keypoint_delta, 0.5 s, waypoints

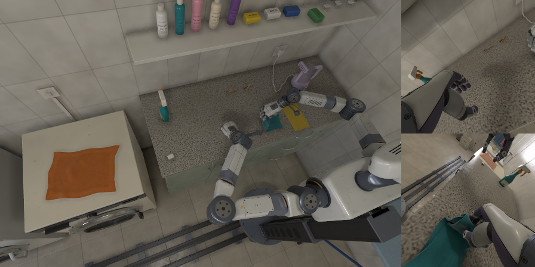R 531 1130 656, 6 100 3, -94 7 -32, 5, tips 16 40 122, 20 61 125, 4 59 126, -13 55 122, -28 55 109. L 262 1034 497, 7 99 12, 34 9 -94, 47, tips 15 -15 125, 21 -78 125, 4 -78 125, -13 -78 122, -28 -80 109. Base. Camera 1196, 9 90 42, 100 -10 0

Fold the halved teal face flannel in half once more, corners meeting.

R551499518469503489479498493t503525488i500482493m501491496r500498499l500501500 L501500501502500493498501501t500500500i500500500m500500500r500500500l500500500 B500500500
